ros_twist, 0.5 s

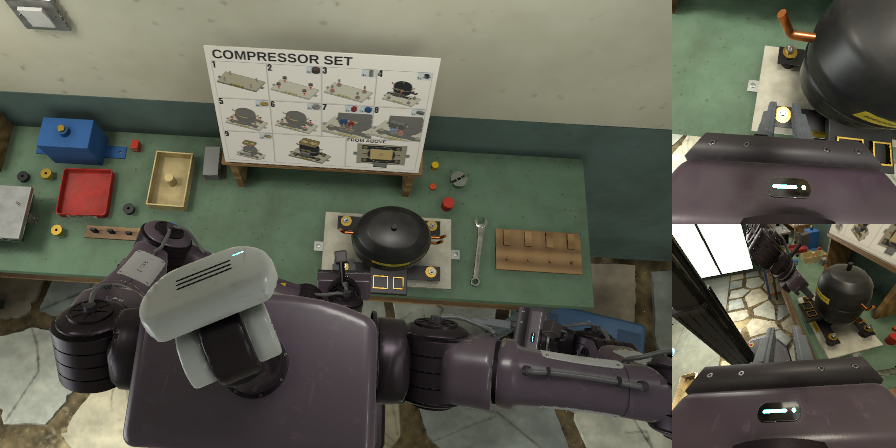R 175 -368 190, 19 90 -40, 98 -21 0, 24. L 328 -104 58, 65 2 -76, 3 -100 0, 21. Base. Camera -10 -103 1339, 32 2 -95, 5 -100 0

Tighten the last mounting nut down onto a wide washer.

right_twist: {linear: {x: 0.000, y: 0.000, z: 0.000}, angular: {x: 0.00, y: 0.00, z: 0.00}}
right_gripper: {position: 0.024}
left_twist: {linear: {x: -0.001, y: 0.000, z: -0.001}, angular: {x: 0.00, y: -0.01, z: 0.42}}
left_gripper: {position: 0.021}
cmd_vel: {linear: {x: 0.000, y: 0.000}, angular: {z: 0.000}}
